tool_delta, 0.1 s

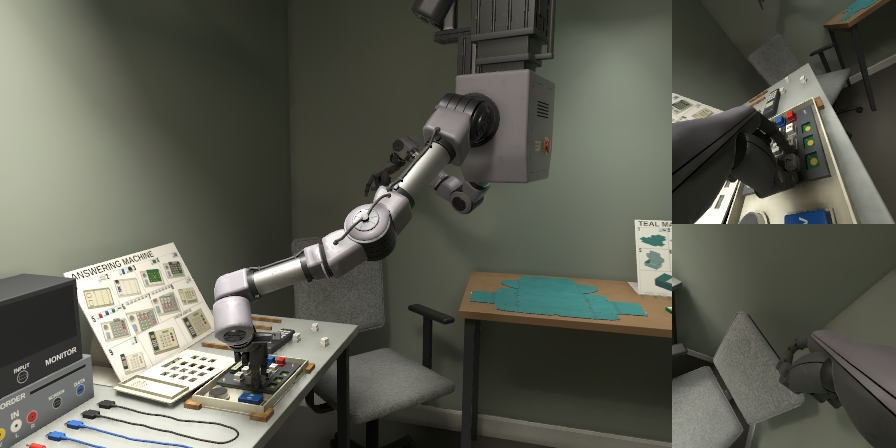R 179 174 2008, 0 100 0, -83 0 56, 0, tips 33 78 94, 26 110 121, 5 40 64, -11 37 59, -27 36 54. L -178 503 1096, 4 99 16, -3 16 -99, 12, tips 14 -27 125, 22 -66 126, 5 -43 70, -12 -41 61, -27 -38 56. Base. Camera 543, 0 14 99, 100 1 0

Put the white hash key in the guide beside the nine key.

Rt500500500i500500500m500500500r500500500l500500500 L500501500500500500501t501501500i500500500m500500504r500501504l500500503 B500500500
